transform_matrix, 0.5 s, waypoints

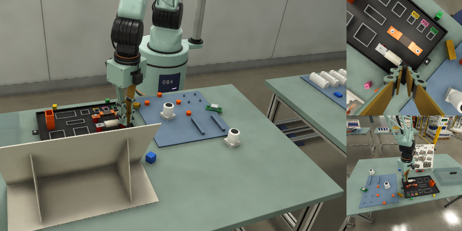R 627 -396 856, 0 0 -100, -50 87 0, 13. Base. Camera 1671 -719 1617, -74 37 -56, 38 92 10
matrix: -0.866 -0.501 -0.002 0.627 -0.501 0.866 -0.003 -0.396 0.003 -0.002 -1.000 0.856; gripper: 0.013
base: 0.000 0.000 0.000

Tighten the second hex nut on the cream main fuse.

matrix: -0.434 -0.901 0.001 0.621 -0.901 0.434 -0.003 -0.391 0.003 -0.002 -1.000 0.856
